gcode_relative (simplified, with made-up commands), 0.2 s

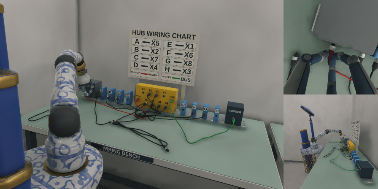R 599 443 61, 33 3 -94, 6 -100 -2, 6, tips 0 -14 147, 6 9 145, -5 8 144. Base. Camera -443 -629 545, 81 51 -31, 55 -84 6

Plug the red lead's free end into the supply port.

G91 G1 X3.6 Y-0.4 Z1.3 A0.0 B0.0 C0.0 S18.2
M100 (index) -0.3 0.1 -1.1
M100 (middle) 0.1 0.2 -1.1
